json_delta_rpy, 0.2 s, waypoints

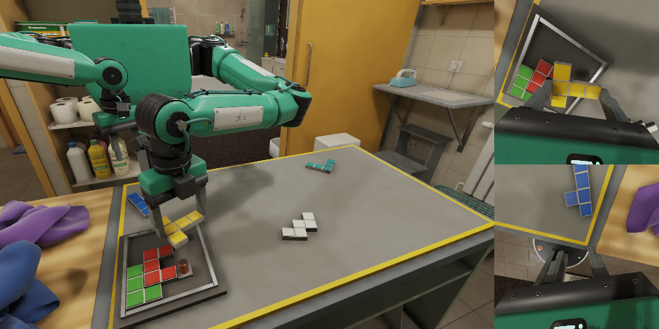R 343 -57 122, 0 0 -100, 44 -90 0, 40. L 629 53 92, 0 1 -100, -42 91 1, 82. Camera 1032 50 427, -83 29 -48, 33 95 1

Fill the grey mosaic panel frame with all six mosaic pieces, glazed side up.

{"right": {"position": {"x": 0.0, "y": -0.4, "z": 0.0}}, "left": {"position": {"x": -6.4, "y": -49.2, "z": -5.0}, "rotation": {"roll": -0.4, "pitch": -0.2, "yaw": -15.0}, "grip": 0.66}}
